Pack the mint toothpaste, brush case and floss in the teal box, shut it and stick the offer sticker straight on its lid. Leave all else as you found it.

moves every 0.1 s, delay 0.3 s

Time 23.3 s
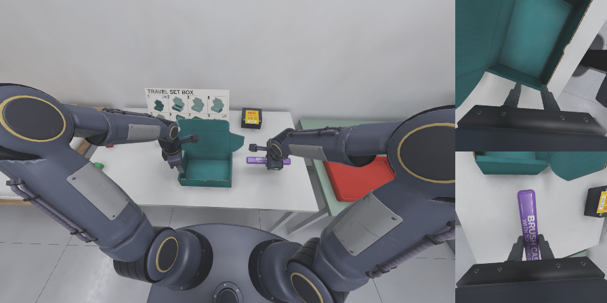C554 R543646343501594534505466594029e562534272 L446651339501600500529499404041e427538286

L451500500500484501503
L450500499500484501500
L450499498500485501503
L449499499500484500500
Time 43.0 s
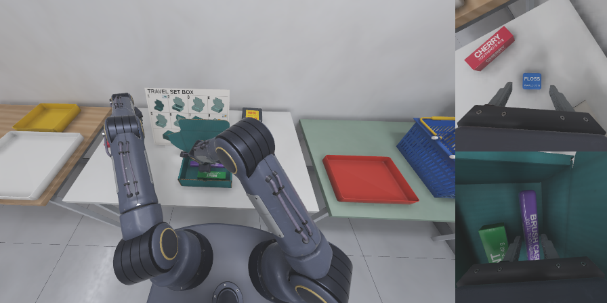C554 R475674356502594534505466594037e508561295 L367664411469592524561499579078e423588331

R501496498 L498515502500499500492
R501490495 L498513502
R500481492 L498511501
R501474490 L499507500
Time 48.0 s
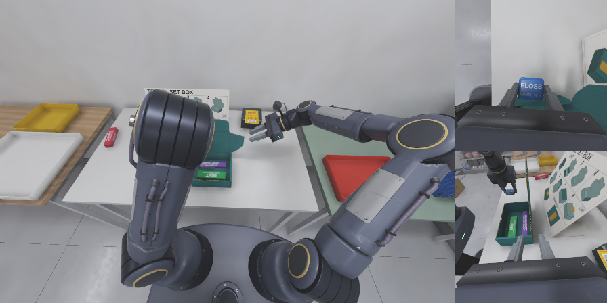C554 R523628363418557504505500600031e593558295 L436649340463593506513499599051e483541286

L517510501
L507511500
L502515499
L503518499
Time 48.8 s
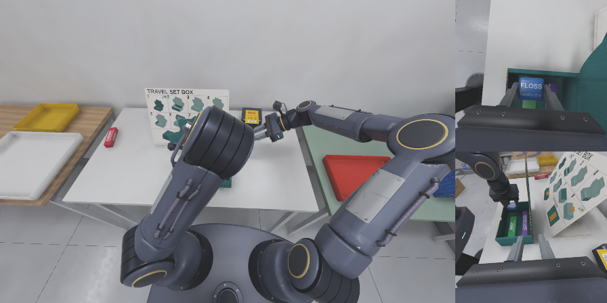C554 R523628363418557504505500600031e593558294 L454660341463593502505500600051e496549289

L503518499
L503515499
L502511499
L501507500
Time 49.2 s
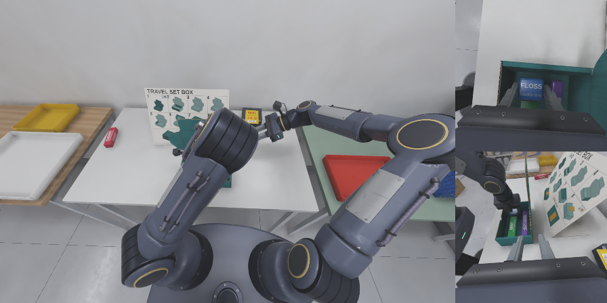C554 R523628363418557504505500600031e593558294 L456670341463593502504500600051e499555294

L500503500500500499500
hold
L500500499
hold
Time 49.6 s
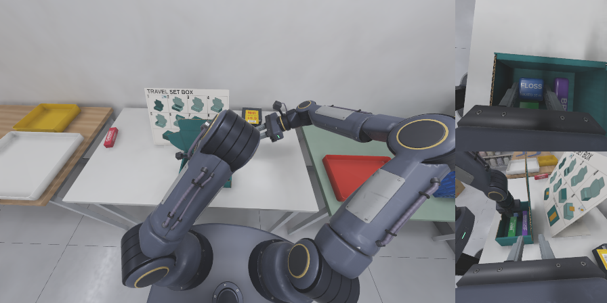C554 R523628363418557504505500600031e593558294 L457675341463593502504500600051e500558297

hold
L499500499
R499499500 L498501499
R498499500
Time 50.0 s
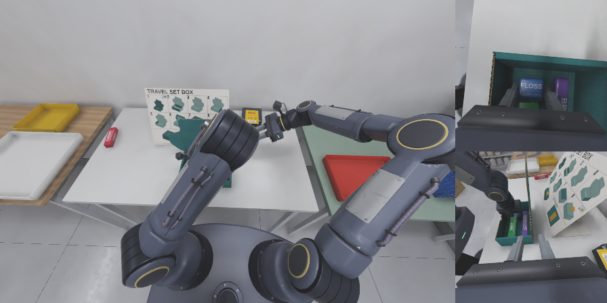C554 R523628363418557504505500600031e593558294 L457675341464593502504500600051e500558298

L498501500
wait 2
R499499499 L498501499
L498501499500500500515
L498501499500500500508
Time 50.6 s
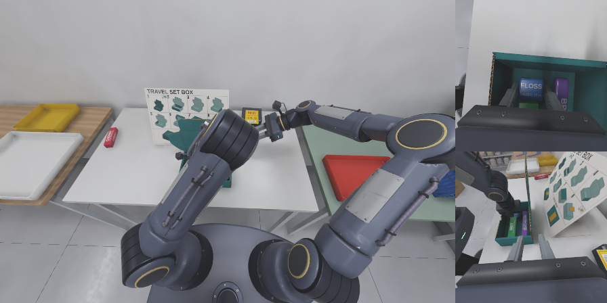C554 R523628363418557504505500600031e593558295 L457675341464593502504499600051e499558298

hold
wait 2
L500500499
L501495499500500499500
L502484498500500497500
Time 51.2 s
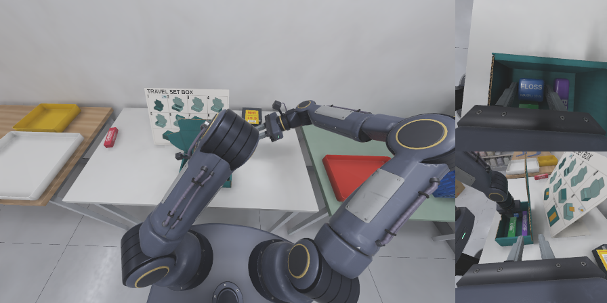C554 R523628363418557504505500600031e593558295 L457675341463593502505500600059e500558298

L503471498500500494500
L502462499500500491503
L498460500499500487494
L492461500499499484500
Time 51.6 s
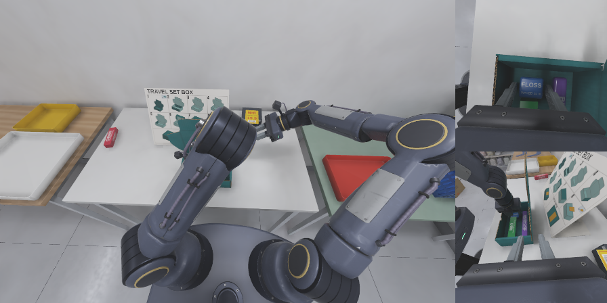C554 R523628363418557504505500600031e593558294 L458671341466594502504499600059e498556296

L486467500499499483490
L484472501499500483500
L483476502500499483486
L482479503501497483500
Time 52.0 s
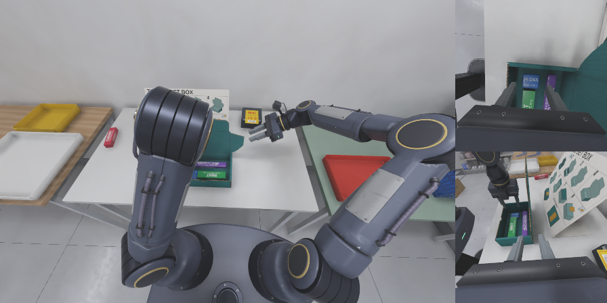C554 R523628363418557504505500600031e593558295 L456655341486599501504499600062e480541289

L480482503501495483500
L477484504501495483500
L477487504501495484495
L477487504501495484500
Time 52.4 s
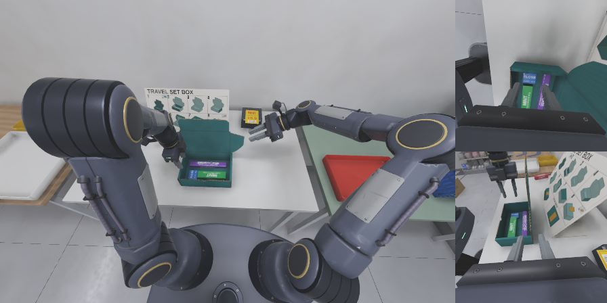C554 R523628363418557504505500600031e593558295 L449645342511599501501498600047e457534285

L477487504501495483497
L477488505501495483500
L479488506501494483497
L482489507501495484500
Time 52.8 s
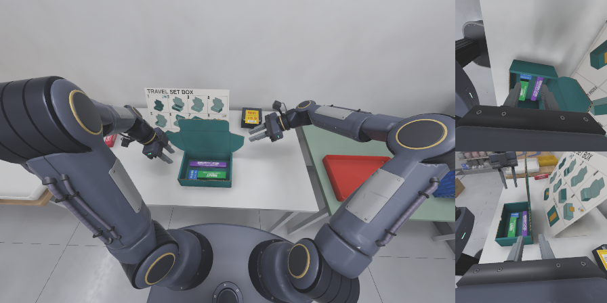C554 R523628363418557504505500600031e593558295 L439639344534594504493498600038e442534285

L486489508501497484500
L490489510501501484500
L493489515501506485497
L495491524501509486507
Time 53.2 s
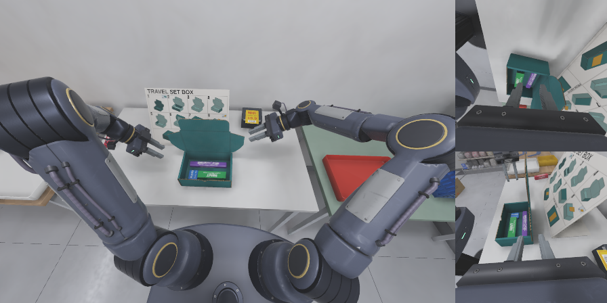C554 R523628363418557504505500600031e593558295 L431634347555583508485500599036e434538291

L497492530501509487500
L499493531501508488500
L501494526501506490500
L502495519501505492500
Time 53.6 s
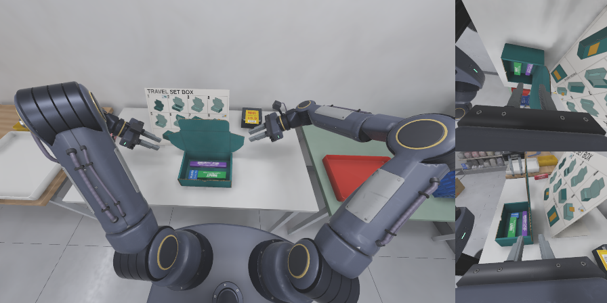C554 R523628363418557504505500600031e593558295 L428630356572569503494501600033e429546302

L502496512501503495503
L501498505500501498500
L500499500500500499495
L500499499
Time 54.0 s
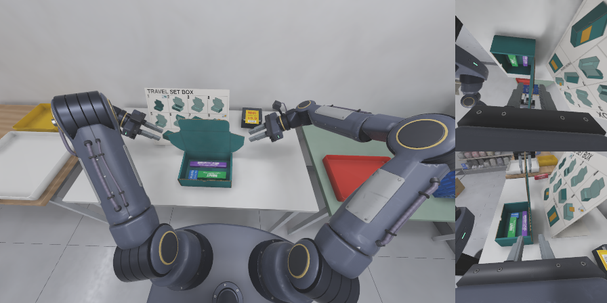C554 R523628363418557504505500600031e593558294 L428628366581559497504500600036e425557314

hold
L501499499500500501505
hold
hold
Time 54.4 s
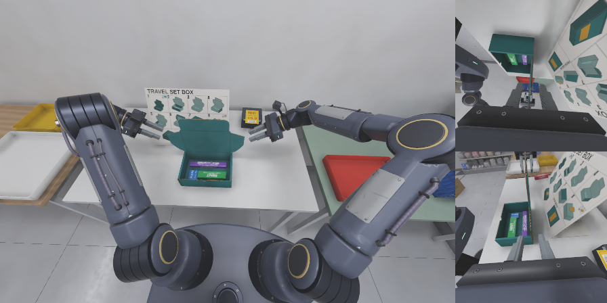C554 R523628363418557504505500600031e593558294 L427628367582557497504500600036e424559315

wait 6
L501499499
L502499499
hold
hold
L500499499
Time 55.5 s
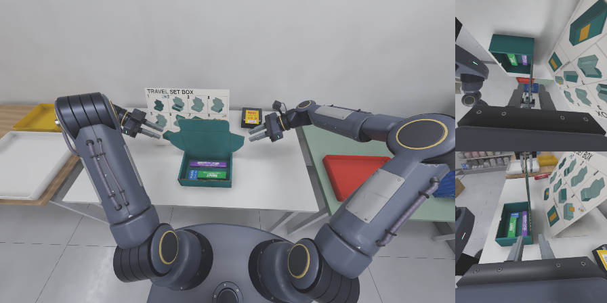C554 R523628363418557504505500600031e593558294 L428628367581558496504501600031e424559315

R500500499500500500496 L500499499500500500496
R496502499 L504502499e504501503
R491505499500500500489 L509505499500500500489
R485508499 L517509498
R481510500500500500484 L521511497500500500493
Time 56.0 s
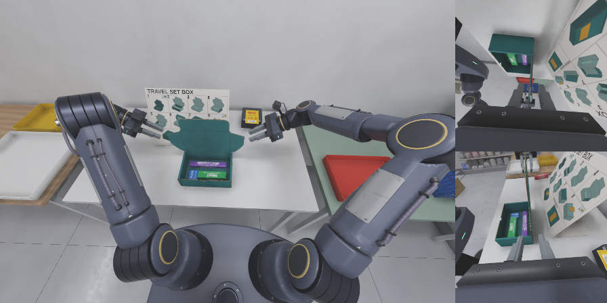C554 R523628363418557504505500600031e593558294 L428628367581558496504501600031e424559315

R480510500 L522512498
R482509500500500500491 L518510499
R487508500 L514507499
R491506499 L510504498
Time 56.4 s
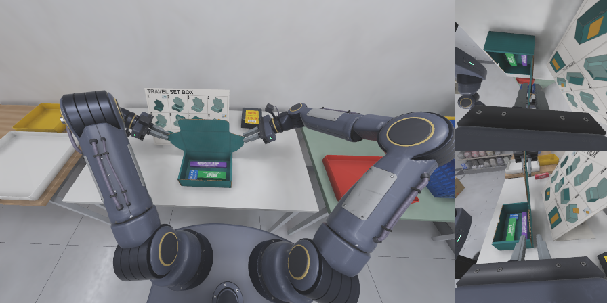C554 R516632364418557504505501600015e591560297 L435632366581558496504501600014e427558315

R496503499 L505502499
L502500499501500500503
R500499499
R500499499500500500496 L500499499500500500494
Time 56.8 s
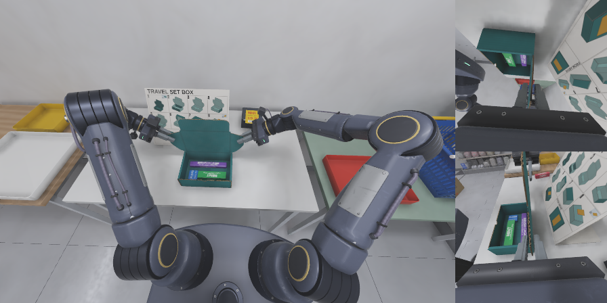C554 R511635364418557504505501600012e589562301 L441635366581558496504501600014e430557316

hold
hold
R501499498500500500504
hold
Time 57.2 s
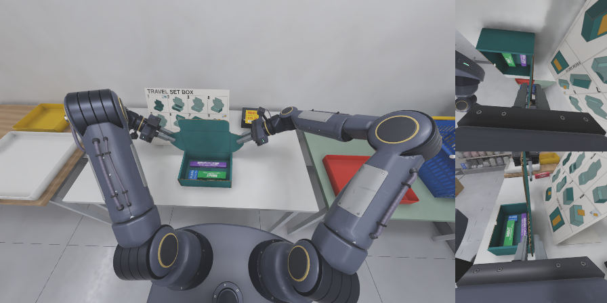C554 R510635364418557504505501600012e589562301 L441635366581558497504500600017e430557316

R500499499
R500500499501501500500
R500500498501504500500 L501499497500496500500
R501499497500507500500 L501499496500492500500
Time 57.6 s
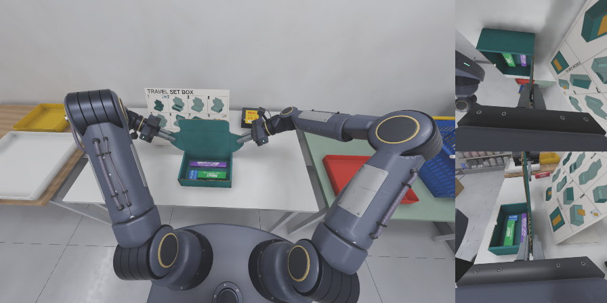C554 R511635364418557503505501600006e589562301 L441635366581558497504500600006e430557316

R500499496500511500500 L500499495500488500500
R500499495500515500500 L500499495500485500500e503487487
R500499494500517500500 L501498494500484500500
R499499494500517500500 L501499494500484500500
